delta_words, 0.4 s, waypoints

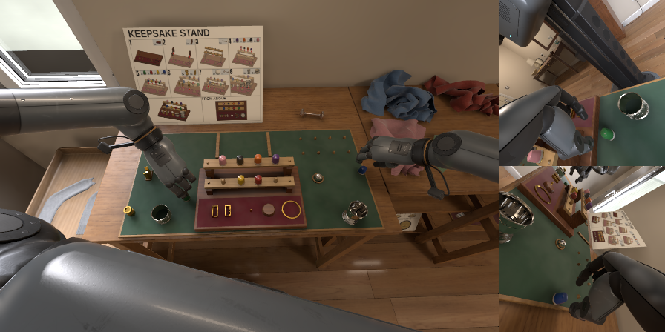R 346 564 370, 5 93 37, -92 -10 37, 17, tips 17 23 124, 26 69 125, 6 44 75, -13 40 66. L -175 547 283, 20 98 8, -60 6 80, 17, tips 17 -23 123, 26 -69 125, 6 -44 75, -13 -40 67. Base. Head 14 58. Camera 637, 0 85 53, 100 0 0

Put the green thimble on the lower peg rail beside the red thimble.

R right 0t500500500i500500500m500500500r500500500 L left 4 down 39 near 1 tipleft 1 close 1t500500500i499501500m500500500r500500500 B500500500
